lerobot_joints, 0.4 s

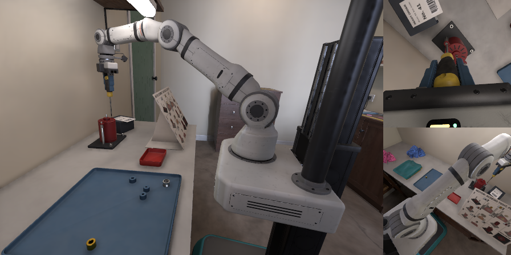R joints 14 52 44 0 84 102, 748 -174 1049, 0 0 -100, -89 45 0, 33. Torso joints 484. Base. Camera 156 613 1164, 19 -93 -31, -97 -22 6
{"j1.pos": 14.2, "j2.pos": 51.6, "j3.pos": 44.3, "j4.pos": 0.0, "j5.pos": 84.1, "j6.pos": 102.4, "grip.pos": 30, "t1.pos": 484.3, "forward.pos": 0.0, "left.pos": 0.0, "turn_left.pos": 0.0}

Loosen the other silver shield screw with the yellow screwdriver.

{"j1.pos": 14.2, "j2.pos": 51.7, "j3.pos": 44.9, "j4.pos": 0.0, "j5.pos": 83.4, "j6.pos": 102.4, "grip.pos": 22, "t1.pos": 484.3, "forward.pos": 0.0, "left.pos": 0.0, "turn_left.pos": 0.0}
